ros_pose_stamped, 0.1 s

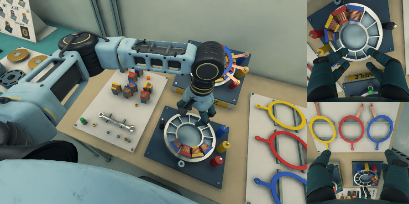R 414 -341 1131, 0 0 -100, -100 0 0, 112, tips 19 -66 131, 19 66 131, -19 66 131, -19 -66 131. L 387 -15 1009, -4 -10 -99, 37 92 -10, 39, tips 19 28 131, 19 -28 131, -19 -28 131, -19 28 131. Base. Camera 119 25 1443, 51 21 -83, 38 -93 0
right_pose: {position: {x: 0.4135, y: -0.3407, z: 1.1308}, orientation: {x: 0.706, y: -0.709, z: -0.002, w: 0.000}}
right_gripper: {position: 0.1117}
right_thumb: {thumb_x: 0.0186, thumb_y: -0.0659, thumb_z: 0.1311}
right_index: {index_x: 0.0186, index_y: 0.0658, index_z: 0.1312}
right_middle: {middle_x: -0.0186, middle_y: 0.0657, middle_z: 0.1312}
right_ring: {ring_x: -0.0186, ring_y: -0.0657, ring_z: 0.1312}
left_pose: {position: {x: 0.3868, y: -0.0146, z: 1.0094}, orientation: {x: -0.189, y: -0.981, z: 0.050, w: 0.008}}
left_gripper: {position: 0.0392}
left_thumb: {thumb_x: 0.0186, thumb_y: 0.0276, thumb_z: 0.1311}
left_index: {index_x: 0.0186, index_y: -0.0279, index_z: 0.1310}
left_middle: {middle_x: -0.0186, middle_y: -0.0275, middle_z: 0.1309}
left_ring: {ring_x: -0.0186, ring_y: 0.0276, ring_z: 0.1308}
base: {forward: 0.0000, left: 0.0000, turn_left: 0.000}

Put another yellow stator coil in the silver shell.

right_pose: {position: {x: 0.4135, y: -0.3407, z: 1.1308}, orientation: {x: 0.706, y: -0.709, z: -0.001, w: 0.000}}
right_index: {index_x: 0.0186, index_y: 0.0657, index_z: 0.1312}
left_pose: {position: {x: 0.4183, y: 0.0380, z: 1.0089}, orientation: {x: -0.142, y: -0.989, z: 0.038, w: 0.004}}
left_gripper: {position: 0.0411}
left_thumb: {thumb_x: 0.0186, thumb_y: 0.0279, thumb_z: 0.1308}
left_index: {index_x: 0.0186, index_y: -0.0288, index_z: 0.1310}
left_middle: {middle_x: -0.0186, middle_y: -0.0284, middle_z: 0.1309}
left_ring: {ring_x: -0.0186, ring_y: 0.0279, ring_z: 0.1309}
base: {forward: -0.0001, left: 0.0000, turn_left: 0.000}
